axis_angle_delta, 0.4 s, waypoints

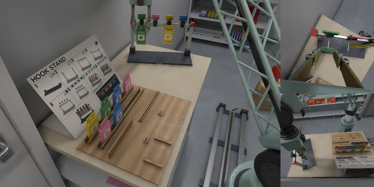R 762 -618 1061, 5 -13 -99, -94 -35 0, 57. Base. Camera 293 426 1529, 31 -70 -64, -91 -42 1

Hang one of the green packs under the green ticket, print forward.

position: 1.3 -3.4 -0.4; rotation: 0.96 0.27 -0.10 0.1; gripper: 4.8
base: 0.0 0.0 0.0
